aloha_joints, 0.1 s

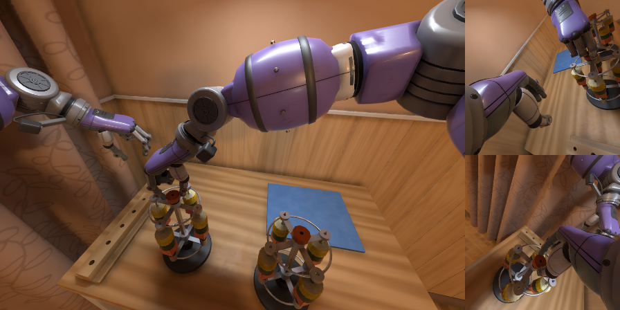R joints 129 12 -113 98 125 -35 -18, 387 136 237, 0 0 -100, 4 100 0, 13, tips 8 28 125, 21 67 125, 7 45 70, -10 41 63. L joints -49 118 58 83 141 -57 -65, 514 276 261, 13 -10 -99, -36 92 -14, 39, tips 15 -20 124, 24 -74 125, 7 -74 125, -10 -40 66. Torso joints 516. Base. Camera 119 0 529, 82 0 -57, 0 -100 0
[-0.850, 2.066, 1.020, 1.451, 2.464, -0.994, -1.142, 0.40, 0.015, -0.020, 0.124, 0.024, -0.074, 0.125, 0.007, -0.074, 0.125, -0.010, -0.040, 0.066, 2.245, 0.213, -1.966, 1.714, 2.187, -0.616, -0.318, 0.13, 0.008, 0.028, 0.125, 0.021, 0.067, 0.125, 0.007, 0.045, 0.070, -0.010, 0.041, 0.063, 0.516, 0.000, 0.000, 0.000]

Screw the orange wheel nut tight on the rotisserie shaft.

[-0.849, 2.066, 1.020, 1.450, 2.464, -0.994, -1.142, 0.40, 0.015, -0.020, 0.124, 0.024, -0.073, 0.125, 0.007, -0.073, 0.125, -0.010, -0.040, 0.065, 2.246, 0.212, -1.967, 1.714, 2.186, -0.615, -0.317, 0.00, 0.017, 0.038, 0.122, 0.017, 0.059, 0.123, 0.007, 0.045, 0.070, -0.010, 0.041, 0.063, 0.516, 0.000, 0.000, 0.000]
